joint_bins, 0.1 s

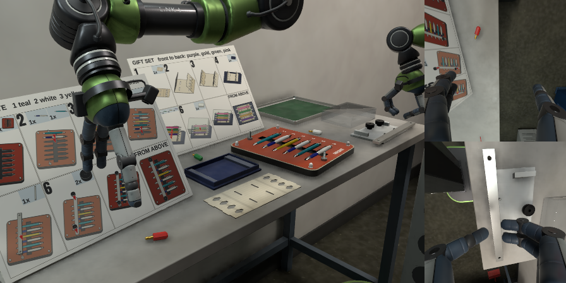R joints -24 -45 123 12 -107 23, 129 -183 67, 16 1 -99, 99 3 16, 19, tips 0 -19 130, 12 17 131, -12 17 131. L joints 80 38 55 -40 -95 -90, 119 828 187, 0 0 -100, -99 13 0, 126, tips 0 75 145, 12 -74 147, -12 -74 147. Torso joints 816. Base. Camera -395 1100 449, 69 -64 -34, -68 -73 -1

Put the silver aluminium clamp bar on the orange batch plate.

128 128 128 128 129 128 38 128 128 128 128 128 128 128 128 128 128 128 128 128 128 128 255 128 128 128 128 128 128 128 128 128 128 128 128 128
